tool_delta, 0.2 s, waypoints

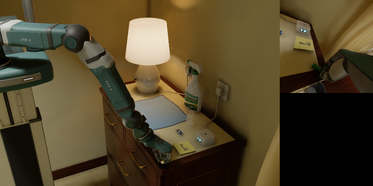R 90 806 916, 5 99 13, 93 0 -36, 3, tips 15 34 125, 16 59 126, 6 44 68. Camera 828, 0 47 88, 100 1 0

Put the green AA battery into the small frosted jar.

R507501483495494489497t501505499i500496499m500500500
